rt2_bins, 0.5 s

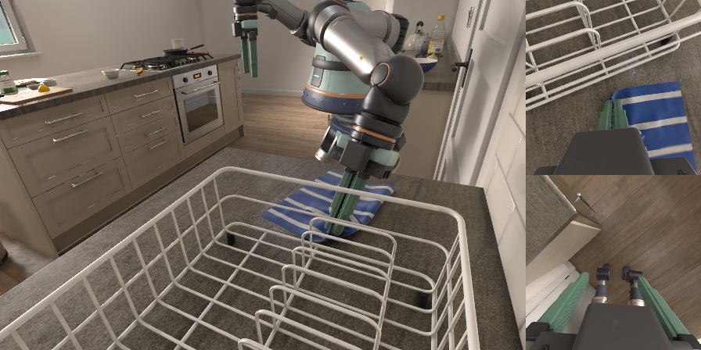R 404 74 1093, 0 0 -100, 0 -100 0, 80. L 440 663 939, 40 7 -92, 44 -89 12, 2. Camera 650 995 1236, -24 -85 -47, -95 30 -5

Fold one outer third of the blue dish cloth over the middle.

0 128 128 128 128 128 128 0 107 145 126 144 149 142 255
